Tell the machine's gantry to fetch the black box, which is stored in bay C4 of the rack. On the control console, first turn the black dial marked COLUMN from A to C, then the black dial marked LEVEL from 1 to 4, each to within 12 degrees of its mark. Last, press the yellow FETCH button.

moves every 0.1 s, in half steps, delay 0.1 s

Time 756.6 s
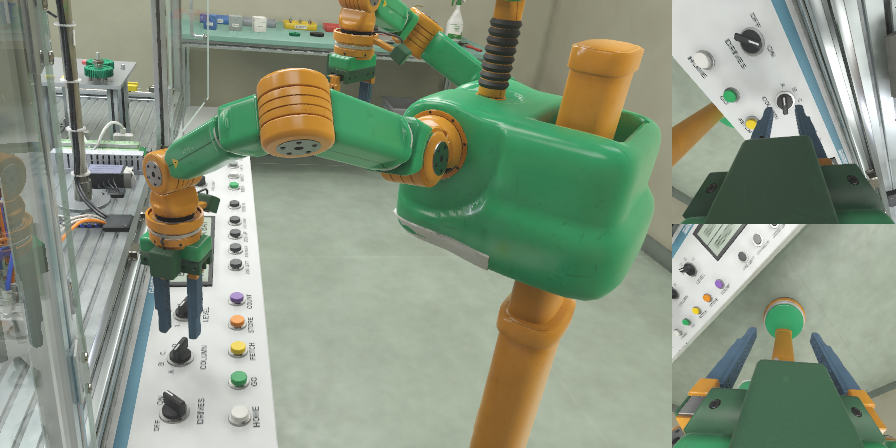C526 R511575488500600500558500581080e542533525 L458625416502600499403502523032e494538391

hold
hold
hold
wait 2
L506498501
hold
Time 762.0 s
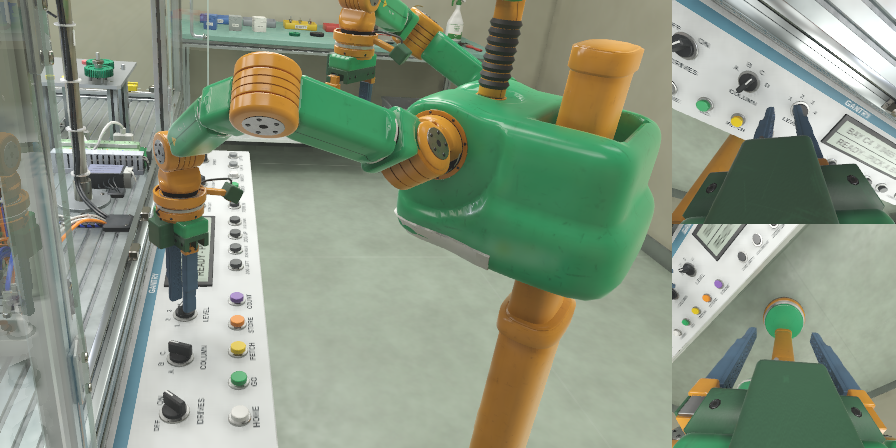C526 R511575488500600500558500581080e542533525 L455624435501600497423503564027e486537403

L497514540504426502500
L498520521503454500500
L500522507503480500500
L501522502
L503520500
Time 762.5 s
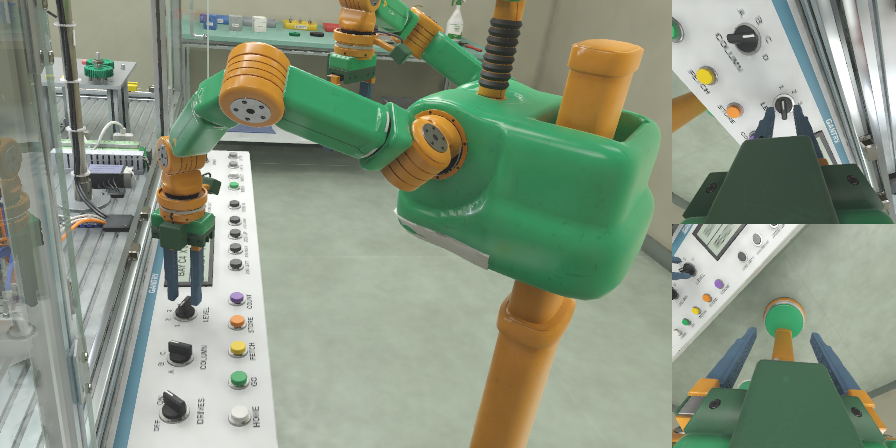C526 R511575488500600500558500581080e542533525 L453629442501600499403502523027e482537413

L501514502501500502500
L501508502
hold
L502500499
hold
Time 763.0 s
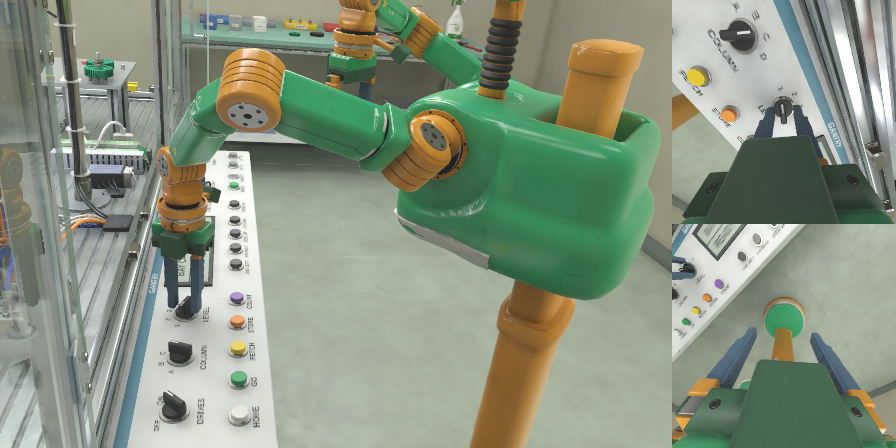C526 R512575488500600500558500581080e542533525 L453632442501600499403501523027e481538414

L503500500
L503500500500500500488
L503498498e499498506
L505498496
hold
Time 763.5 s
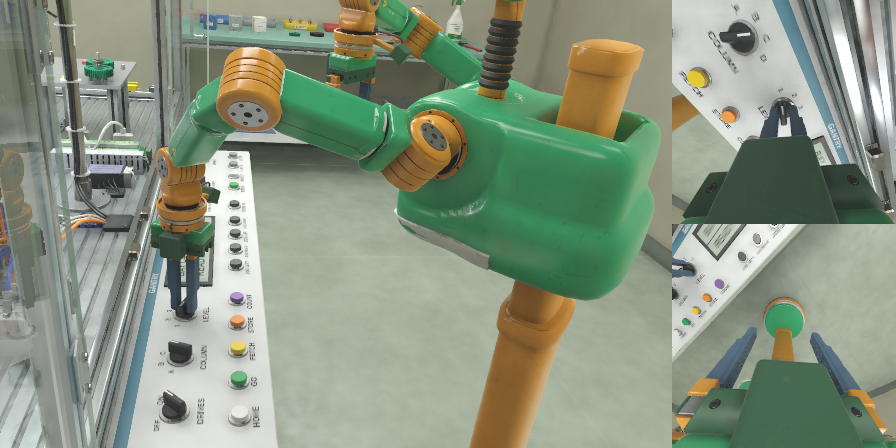C526 R511575488500600500558500581080e542533525 L453632442501600499403501523015e481538414

hold
L503498500500500500485
hold
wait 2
L503500500500504500500
L503500500500526500500
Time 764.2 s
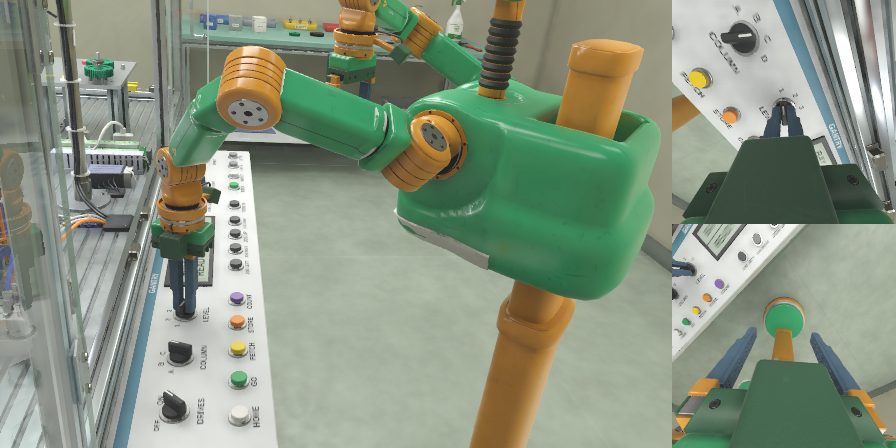C526 R511575488500600500558500581080e542533525 L453632442501600499403501523009e481538414

L502500499500552500500
L503500500500576500500
L503498500500590500500
L503498500500598500500
L504498499500600500500
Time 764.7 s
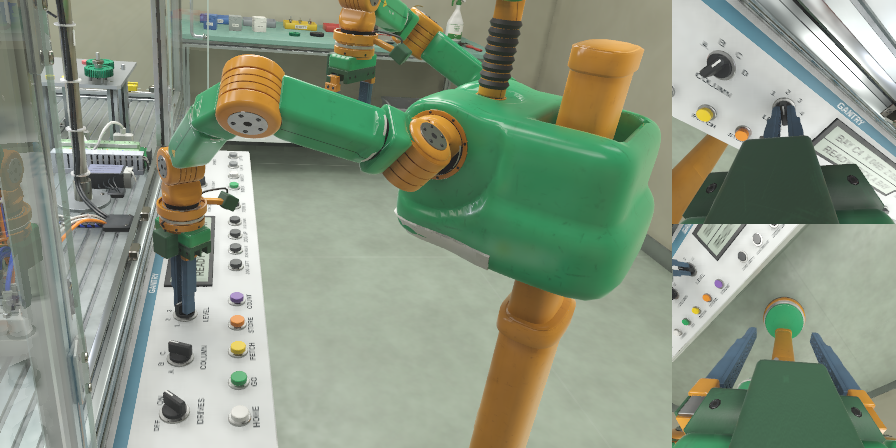C526 R511575488500600500558500581080e542533525 L454632442500600498428501569009e481540412

L504498499500600500500
L503498498500600500500
L503498498500598500500
L505498496500598500500
L505498496500600500500
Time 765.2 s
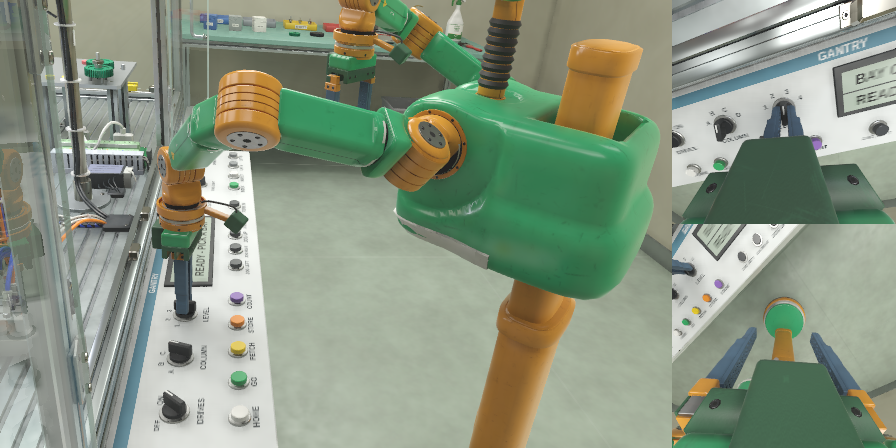C526 R512575488500600500558500581080e542533525 L454632441499600499513501599009e481543409

L503498498500596500500
L502498496500584500500
L502498496498566501518
L502498496498536501500
L502498496500512500500
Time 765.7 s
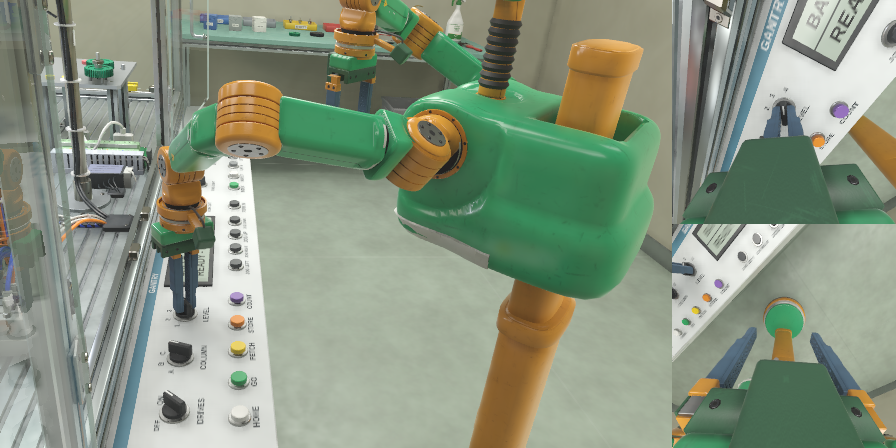C526 R512575488500600500558500581080e542533525 L454632440498600500581502559012e481545407

hold
hold
hold
hold
hold
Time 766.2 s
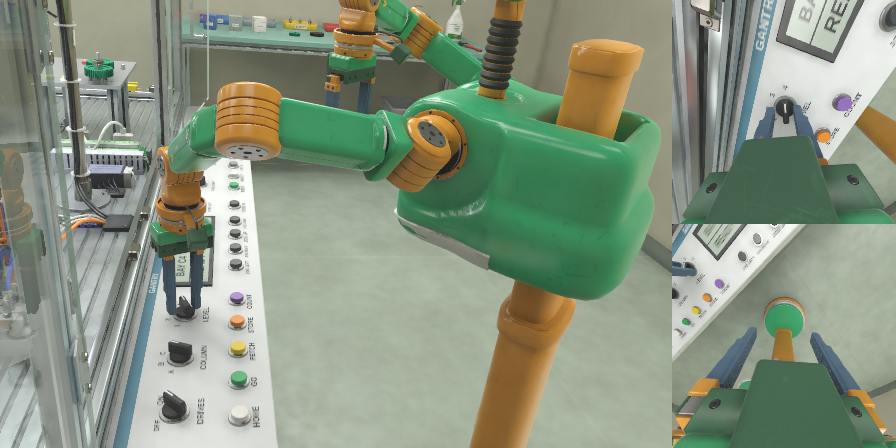C526 R511575488500600500558500581080e542533525 L454632439498600500584501554027e481545407

hold
L504484502501500502497
L504470502500500500493
L511468494
L521470484500500500489
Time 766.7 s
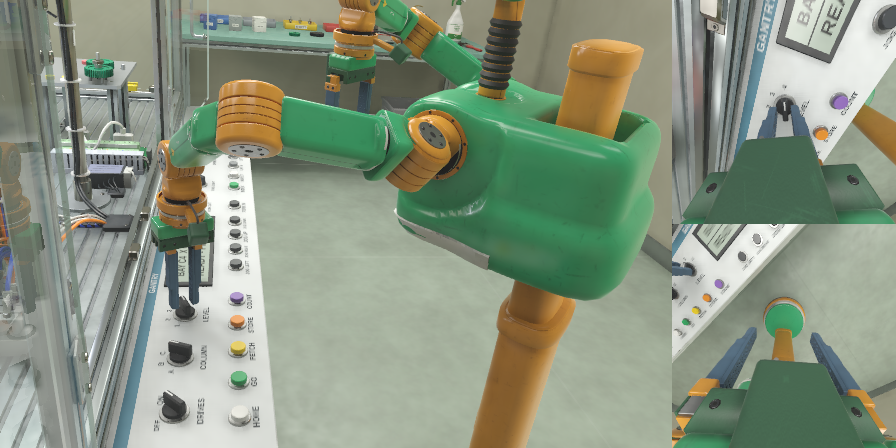C526 R511575488500600500558500581080e542533525 L454629440498600500584502554020e482544406

L537478470
L549486458500500500492
L550494460
L545500464
L542502469
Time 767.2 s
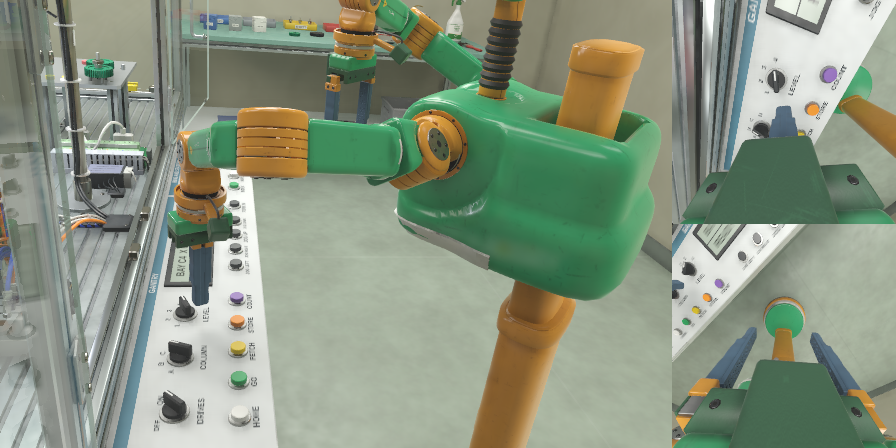C526 R512575488500600500558500581080e542533525 L463624432497600501584502554000e490548392

L546506471e544616465
L554514465
L555522456
L542528463
L528528477e526510488
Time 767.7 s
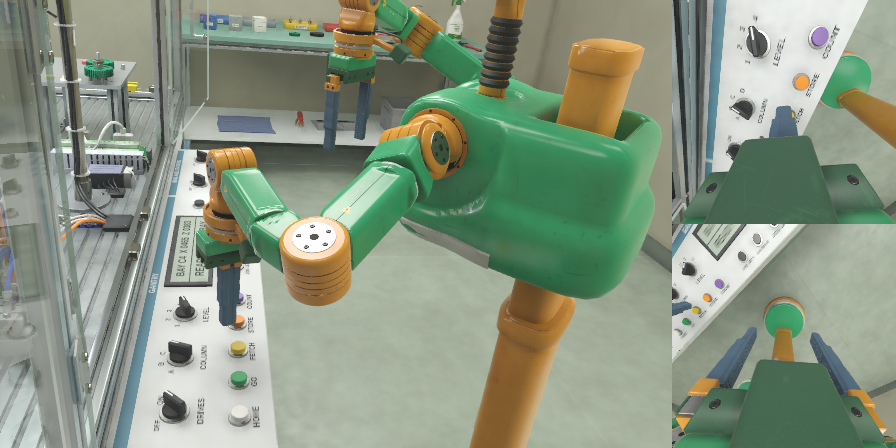C526 R511575488500600500558500581080e542533525 L475627423497600502584501554000e504575382

L514526489
L508520497
L504516499
L503512500
hold
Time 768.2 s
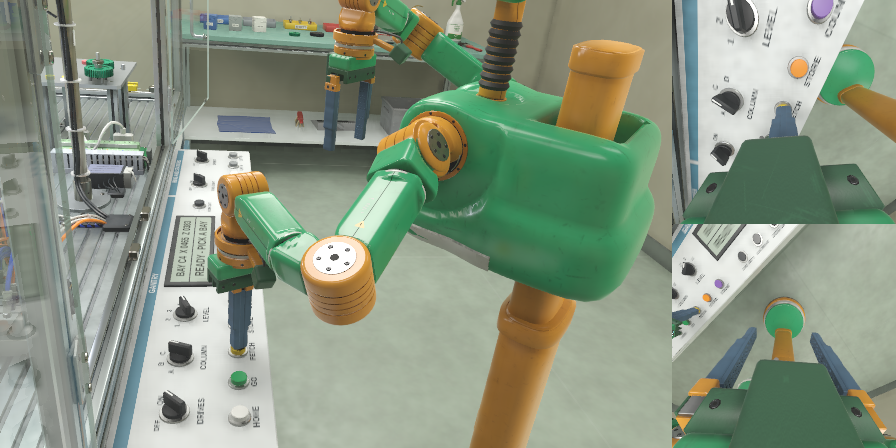C526 R511575488500600500558500581080e542533525 L478633420498600500584502554000e509577381

hold
hold
L504486499
L504462499500500500528
L504438502e486478498
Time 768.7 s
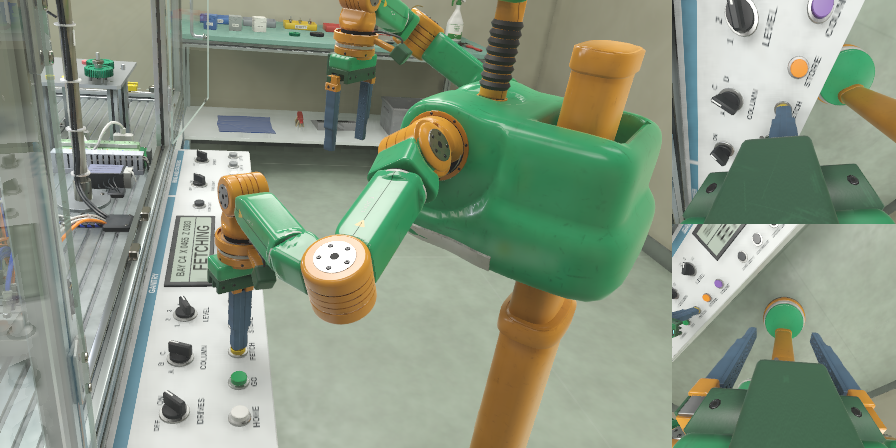C526 R512575488500600500558500581080e542534525 L478632420498600500584502554000e508577381

L502420503500500500540e478460497
L503414500499500498536e474454499
L503414500499500498532
L504430502
L504450502
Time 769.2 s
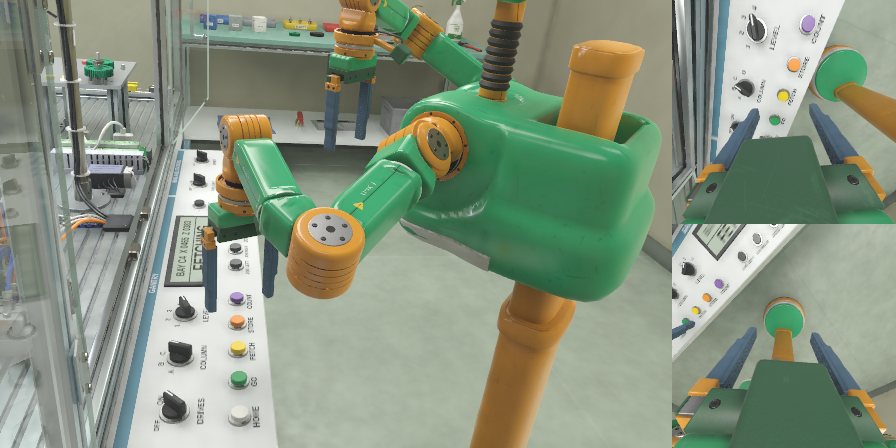C526 R512575488500600500558500581080e542534525 L478612420498600500584502554080e503569381

L503474500
L503490500
hold
hold
L503500500
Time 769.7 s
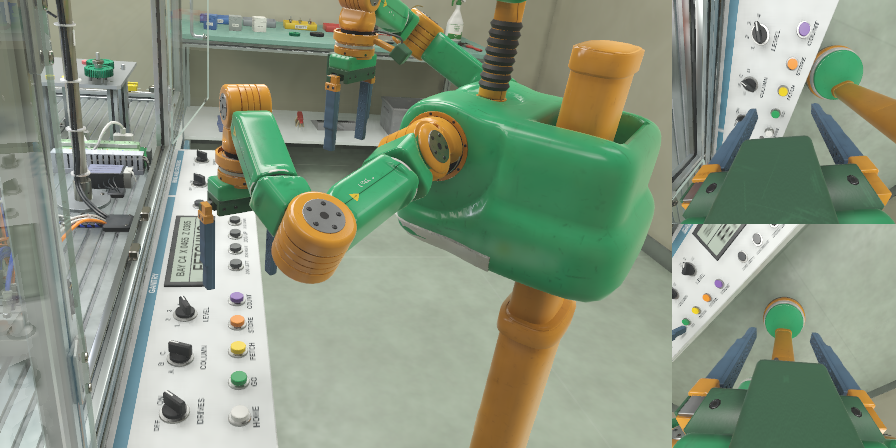C526 R512575488500600500558500581080e542534525 L478605421498600500584502554080e501566382

hold
hold
hold
hold
hold
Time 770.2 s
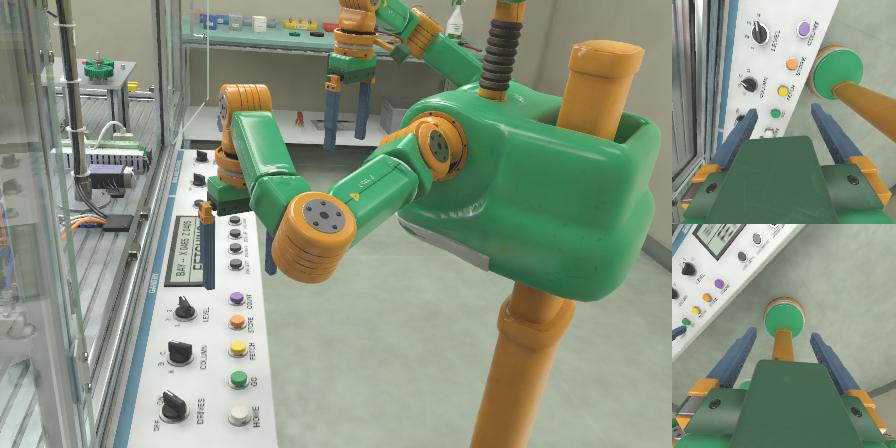C526 R512575488500600500558500581080e542534525 L478605421498600500584502554080e501566382

hold
hold
hold
hold
hold
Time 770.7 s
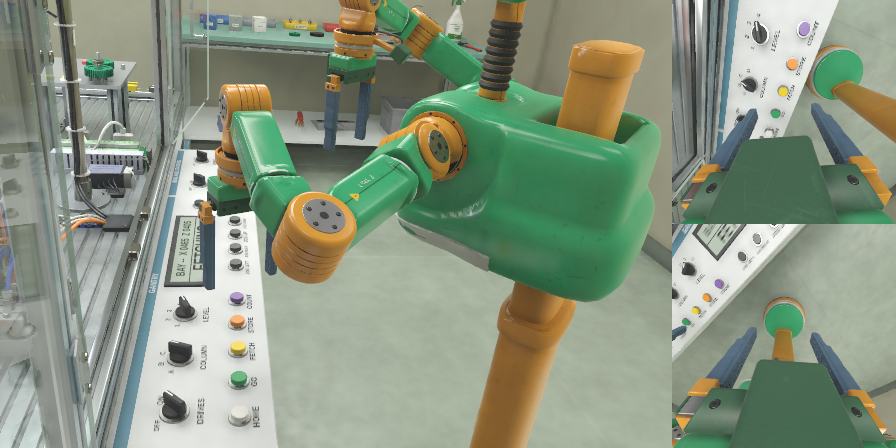C526 R512575488500600500558500581080e542534525 L478605421498600500584502554080e501566382

hold
hold
hold
hold
hold
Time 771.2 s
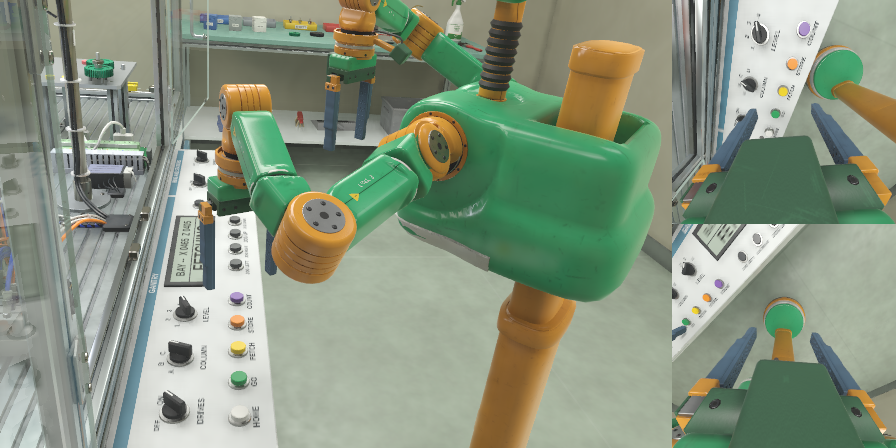C526 R512575488500600500558500581080e542534525 L478605421498600500584502554080e501566382

done
